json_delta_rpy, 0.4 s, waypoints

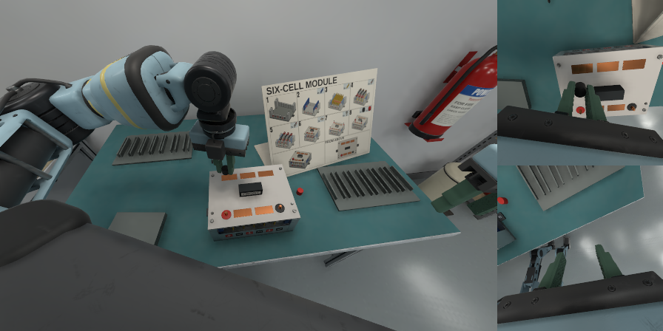R 415 -295 209, -1 -1 -100, 20 -98 1, 52. L 420 153 154, -1 1 -100, 10 -100 -1, 19. Base. Head 16 49. Camera 182 22 474, 63 18 -76, 28 -96 0

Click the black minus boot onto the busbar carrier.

{"right": {"position": {"x": 0.0, "y": -0.2, "z": 0.5}, "rotation": {"roll": 0.1, "pitch": -0.1, "yaw": 0.0}}, "left": {"position": {"x": -26.4, "y": -129.1, "z": 0.2}, "rotation": {"roll": 0.0, "pitch": 0.0, "yaw": 15.6}, "grip": 0.00}, "base": {"forward": 0.0, "left": -0.1, "turn_left": 0.0}}
